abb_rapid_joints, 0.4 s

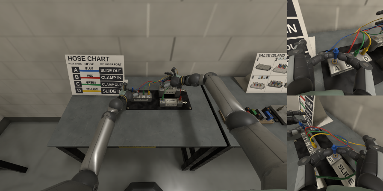R joints 49 24 -28 48 -57 0 110, 772 -153 134, 50 70 -51, 82 -57 2, 6, tips 0 -14 129, 23 78 145, 0 10 131, -23 78 145. L joints 13 -3 -9 83 -12 -29 90, 732 59 99, 86 -33 -38, -36 -93 0, 6, tips 0 14 129, 23 -80 144, 0 -10 131, -23 -78 145. Torso joints 847. Base. Camera 134 -3 721, 66 -2 -75, -3 -100 0
T_ROB_R: MoveAbsJ [48.5,24.2,-27.9,48.3,-57.4,-0.4,109.7], vmax, fine, tool0;
T_ROB_R: g_MoveTo 6.4;
T_ROB_R: Set_thumb [0.0,-14.2,128.8];
T_ROB_R: Set_index [23.0,77.8,144.7];
T_ROB_R: Set_middle [0.0,9.9,131.0];
T_ROB_R: Set_ring [-23.0,78.0,145.5];
T_ROB_L: MoveAbsJ [12.6,-3.2,-8.7,83.5,-12.2,-28.7,90.0], vmax, fine, tool0;
T_ROB_L: g_MoveTo 6.5;
T_ROB_L: Set_thumb [0.0,14.0,129.1];
T_ROB_L: Set_index [23.0,-80.4,144.4];
T_ROB_L: Set_middle [0.0,-10.2,131.2];
T_ROB_L: Set_ring [-23.0,-77.9,145.5];
Set_torso [847.1];
Set_base [0.0,0.0,0.0];

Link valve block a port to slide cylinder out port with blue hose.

T_ROB_R: MoveAbsJ [49.0,23.4,-28.7,45.4,-56.6,0.8,107.9], vmax, fine, tool0;
T_ROB_R: g_MoveTo 0.0;
T_ROB_R: Set_thumb [0.0,-6.6,124.3];
T_ROB_R: Set_index [23.0,78.5,144.8];
T_ROB_R: Set_middle [0.0,-2.0,123.6];
T_ROB_R: Set_ring [-23.0,78.6,144.7];
T_ROB_L: MoveAbsJ [12.6,-3.2,-8.6,82.7,-12.1,-27.9,89.8], vmax, fine, tool0;
T_ROB_L: g_MoveTo 0.0;
T_ROB_L: Set_thumb [0.0,6.4,124.8];
T_ROB_L: Set_index [23.0,-80.0,144.6];
T_ROB_L: Set_middle [0.0,2.8,123.3];
T_ROB_L: Set_ring [-23.0,-78.5,144.7];
